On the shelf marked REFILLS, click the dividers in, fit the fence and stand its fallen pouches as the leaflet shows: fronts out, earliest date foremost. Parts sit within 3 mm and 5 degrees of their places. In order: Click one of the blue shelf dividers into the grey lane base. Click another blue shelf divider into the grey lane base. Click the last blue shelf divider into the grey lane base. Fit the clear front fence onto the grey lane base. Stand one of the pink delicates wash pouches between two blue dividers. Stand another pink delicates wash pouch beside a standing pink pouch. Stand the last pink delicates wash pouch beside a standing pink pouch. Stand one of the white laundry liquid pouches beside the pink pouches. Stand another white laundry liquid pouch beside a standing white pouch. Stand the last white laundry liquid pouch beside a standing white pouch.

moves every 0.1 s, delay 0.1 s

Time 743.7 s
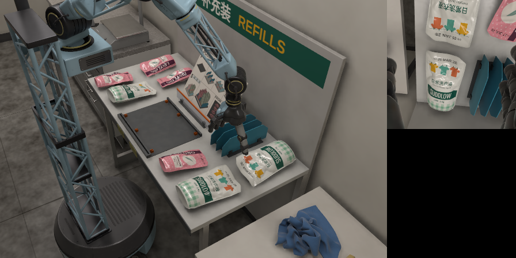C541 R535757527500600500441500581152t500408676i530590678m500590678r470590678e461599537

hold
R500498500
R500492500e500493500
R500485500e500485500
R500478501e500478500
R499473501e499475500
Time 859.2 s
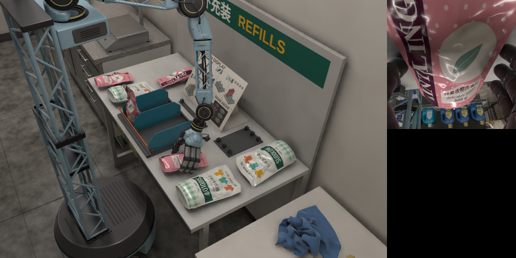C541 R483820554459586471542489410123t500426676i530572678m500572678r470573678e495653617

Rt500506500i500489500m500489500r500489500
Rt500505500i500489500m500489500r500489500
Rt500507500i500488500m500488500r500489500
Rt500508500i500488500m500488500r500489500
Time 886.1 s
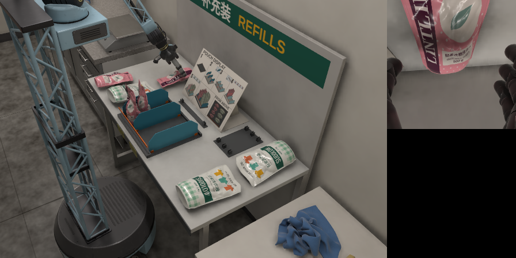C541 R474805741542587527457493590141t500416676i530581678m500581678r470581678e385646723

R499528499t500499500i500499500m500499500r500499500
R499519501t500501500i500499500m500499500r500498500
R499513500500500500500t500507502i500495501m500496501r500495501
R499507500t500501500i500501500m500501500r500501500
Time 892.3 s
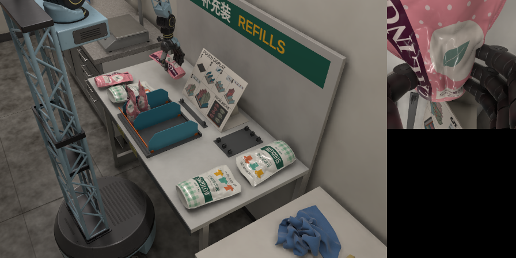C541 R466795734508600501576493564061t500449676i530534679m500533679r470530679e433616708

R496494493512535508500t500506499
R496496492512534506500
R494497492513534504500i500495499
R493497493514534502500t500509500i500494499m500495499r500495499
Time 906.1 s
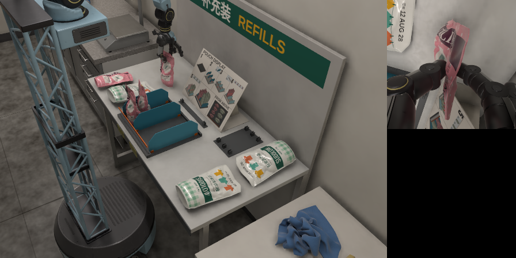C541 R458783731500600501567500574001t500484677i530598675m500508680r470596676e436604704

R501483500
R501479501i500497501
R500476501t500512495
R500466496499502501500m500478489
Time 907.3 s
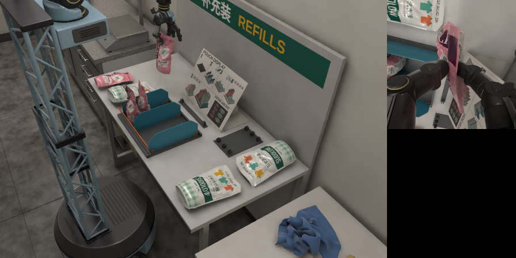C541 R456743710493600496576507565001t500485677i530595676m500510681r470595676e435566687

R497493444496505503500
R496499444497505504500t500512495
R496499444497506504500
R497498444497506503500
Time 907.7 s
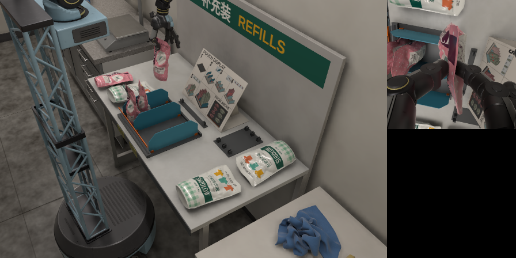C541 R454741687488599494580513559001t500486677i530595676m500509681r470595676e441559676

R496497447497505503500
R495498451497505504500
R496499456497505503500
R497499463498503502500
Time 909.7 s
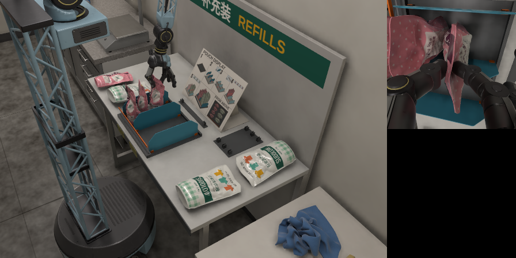C541 R449776652482598490584520550001t500485677i530595676m500509680r470595676e472592665

R498509498
R499505499
hold
hold
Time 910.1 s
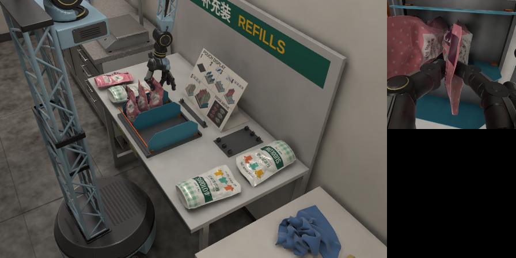C541 R448780651482598490584520550001t500485677i530595676m500509680r470595676e473597665

hold
hold
hold
hold
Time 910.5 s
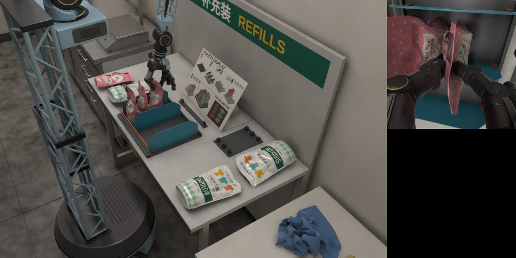C541 R448780651483598490584520550001t500484677i530595676m500509680r470595676e473597665

hold
R501501501i500501500m500480491
R501500502t500507496i500509496m500489494r500509496
R502500502t500498498i500519489m500503497r500517491
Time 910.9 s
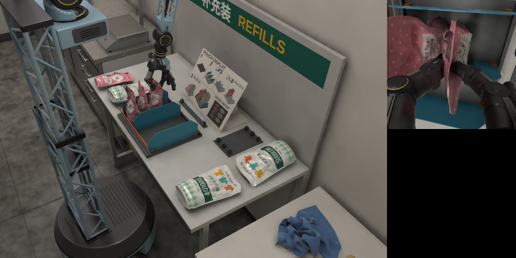C541 R448780652483598490584520550001t500484677i530596676m500509680r470595676e473597665

R502498501t500493499i500520488m500512498r500520488
R501495500t500492499i500518488m500514499r500516489
R500488500t500492500i500513490m500512500r500513490
R499478500t500497500m500505500r500509492
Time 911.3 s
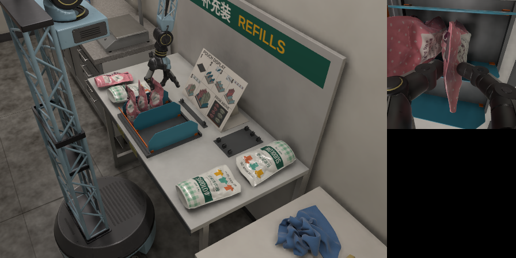C541 R449779652483598490584520550018t500478676i530620662m500520678r470617663e473596665

R500467501t500499500m500501500
R498457502
R495454506500502500500i500501499
R483468516498508498500
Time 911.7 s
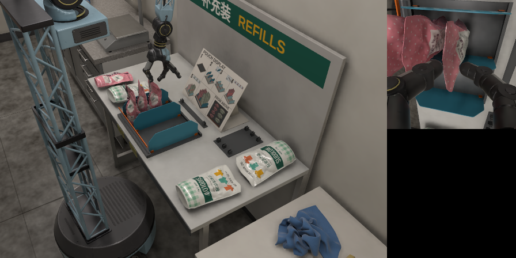C541 R448765653483598490584520550024t500476676i530624657m500522678r470624657e469584664

R472487528496515496500
R463501537495519494500
R461504540495520494500
R462504536495519495500
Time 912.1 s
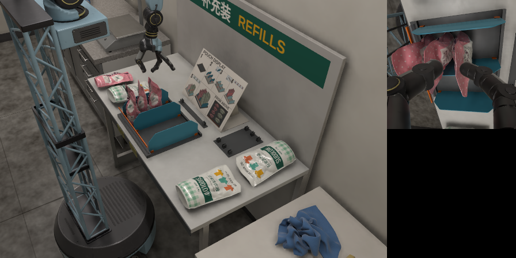C541 R437759664487598489594516530023t500476676i530623658m500522678r470624657e456575675

R465504533495517495500
R466505532495516496500
R466504532495516496500e442505539
R466504531495516496500e441505535
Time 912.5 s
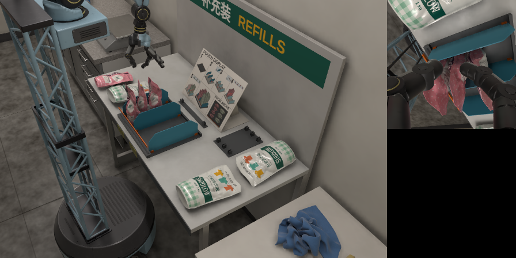C541 R423761678490598484599511504023t500476676i530623658m500522678r470624657e434577694

R466505532494517496500e439507532
R465507533493518497500e441511527
R465509536492520497500e442514524
R465512536491522497500e441519523
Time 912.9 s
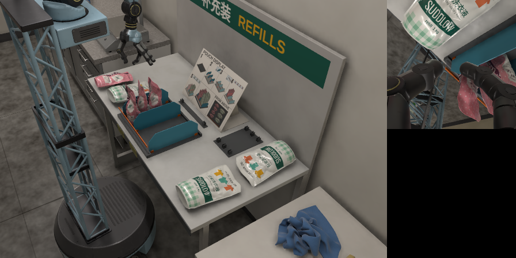C541 R410764691490597478598506479023t500476676i530623658m500522678r470624657e411580708

R465515536491524497500e443525522
R465518536491524499500e450530519
R466521533490525500500e461534516
R469523529490525500500
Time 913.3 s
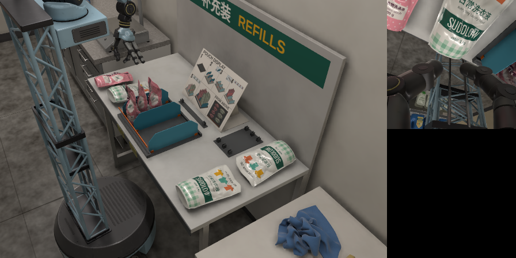C541 R395770706483594470585498447023t500476676i530623658m500522678r470624657e388589717

R470525527491525501500
R471526525491525503500
R471528525492522503500
R473531525494519503500
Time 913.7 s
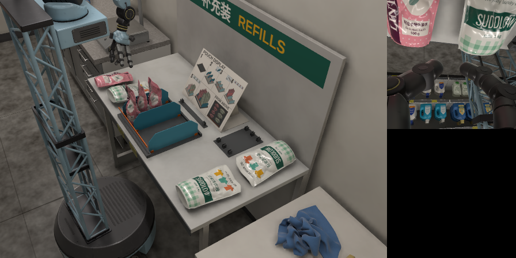C541 R383780717470588464561489422023t500476676i530623658m500522678r470624657e379605722

R473530523497512502500
R476527520499506501500
R481520516
R487513510
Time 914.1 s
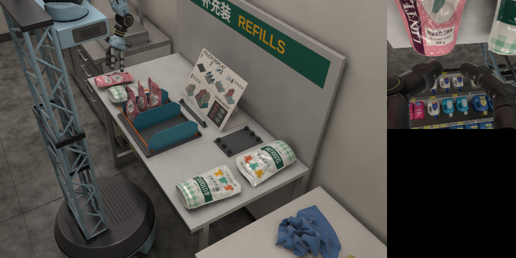C541 R372791726463586465550486414023t500476676i530623658m500522678r470624657e376620724

R493506506
hold
hold
hold
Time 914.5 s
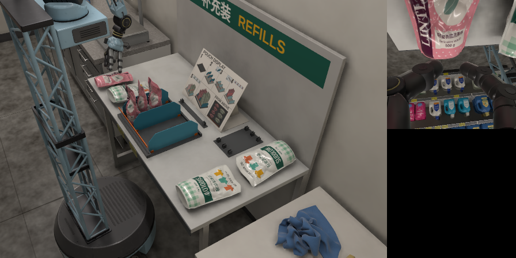C541 R370794729463586465550487414023t500476676i530623658m500522678r470624657e374624725

Rt500496502i500499500m500504502r500498502
Rt500478506i500492506m500520505r500490508
Rt500458507i500480514m500546506r500478516
Rt500443500i500481512m500552501r500472518
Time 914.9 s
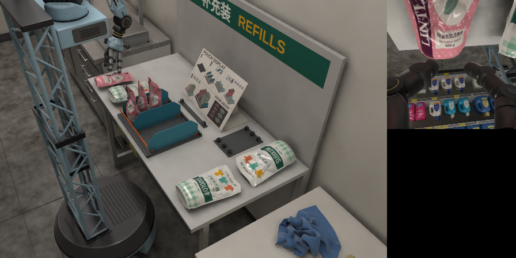C541 R370794729463586465550487414048t500464680i530614666m500535682r470618662e374624725

Rt500450494i500481509m500546495r500476513
Rt500469493m500527494
Rt500485494
Rt500494497m500504498
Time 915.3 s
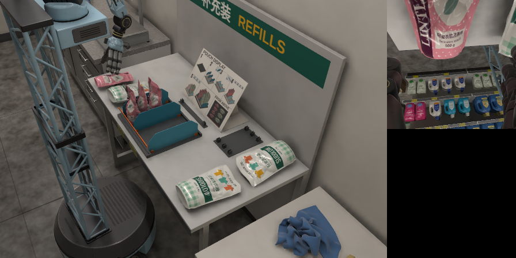C541 R370794729463586465550487414152t500411678i530590679m500589679r470591678e374624725

Rt500498498
R500503500t500502499i500496500m500496499r500496500
R500508500t500506500i500493500m500493500r500492500
R501517501500501501500t500505500i500490500r500495500
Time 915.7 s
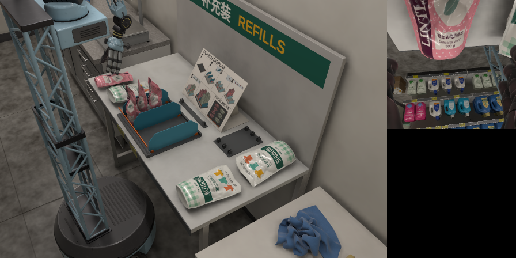C541 R370795729463586465550487414152t500410676i530588678m500587678r470587678e374624725

R501527502501501501500t500504500i500496500m500496500r500496500
R502536502501502501500t500503500i500497500m500496500r500496500
R501542502501502500500t500503500
R502540502501502500500t500499500i500500499m500501500r500501500e504539497
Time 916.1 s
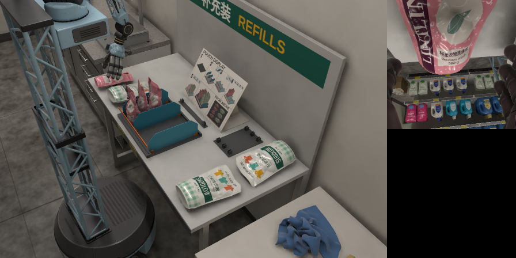C541 R370806730461586466548488413141t500416676i530580679m500580679r470580678e377634725

R502532501t500506502i500497501m500498501r500497501e503532497
R502522501502501500500t500501500i500500499m500499500r500499500e504520497
R501515501t500503500i500498500m500499500r500499500
R500509501501501500500t500511502i500494501m500495501r500495501
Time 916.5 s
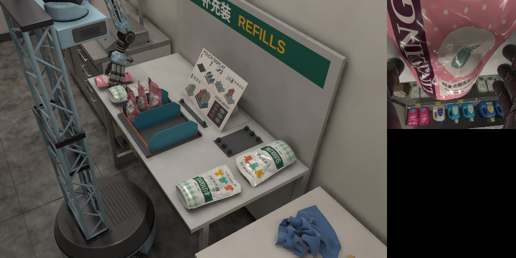C541 R371818730461586468547489413137t500419677i530579678m500579679r470579679e378648723

Rt500501500i500500501m500501500r500500499
Rt500497498i500503499m500501499r500501499
Rt500495498i500504499r500503499
R500500499t500496498
